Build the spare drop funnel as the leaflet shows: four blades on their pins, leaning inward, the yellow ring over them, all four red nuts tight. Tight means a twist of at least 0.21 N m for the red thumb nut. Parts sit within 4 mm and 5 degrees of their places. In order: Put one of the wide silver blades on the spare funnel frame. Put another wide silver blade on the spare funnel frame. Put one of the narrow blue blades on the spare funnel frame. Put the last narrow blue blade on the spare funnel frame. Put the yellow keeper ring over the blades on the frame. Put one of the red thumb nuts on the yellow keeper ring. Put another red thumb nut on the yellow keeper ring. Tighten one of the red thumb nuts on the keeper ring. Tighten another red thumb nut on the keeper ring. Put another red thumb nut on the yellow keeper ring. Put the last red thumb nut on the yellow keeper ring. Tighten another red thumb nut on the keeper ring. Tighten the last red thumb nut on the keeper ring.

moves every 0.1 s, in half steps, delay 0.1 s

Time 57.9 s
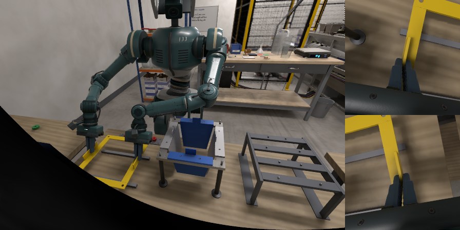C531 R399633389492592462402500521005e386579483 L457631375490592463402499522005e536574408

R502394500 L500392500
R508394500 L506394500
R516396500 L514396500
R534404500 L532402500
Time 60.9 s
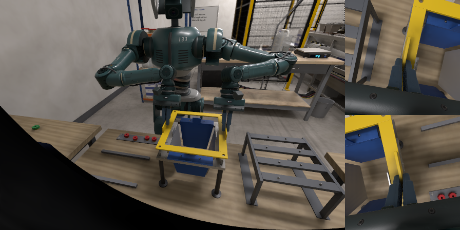C531 R492599391491592462402499521005e422557429 L550597376490592461403499523005e623548430

R500520498 L496522500
R500518500 L496522500
R500516500 L496518502
R500514500 L496516502
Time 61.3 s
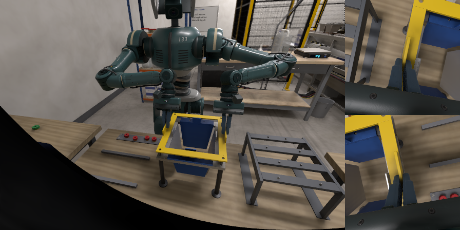C531 R491603391492592462402500521005e422559430 L550601375490592461403499523005e622549430

R500512500 L496514502
R500512500 L496514500
R502512500 L496514500
R500510498 L496512502
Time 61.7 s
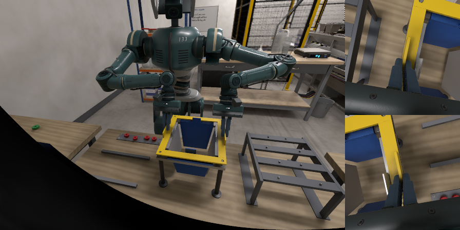C531 R491606391492592462402500521005e422560430 L550605375491592461403499523005e622550430

L496508502
R502500500
R502500500
hold
R502500500500500500512 L496502500500500500512
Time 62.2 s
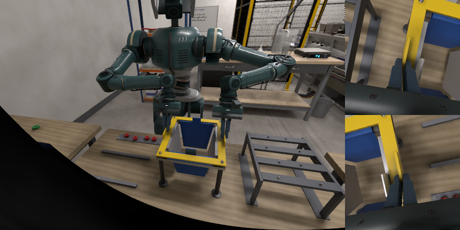C531 R491607391492592462402499520005e422561431 L550606375490592461403499522005e622550430

hold
L500502500
hold
hold
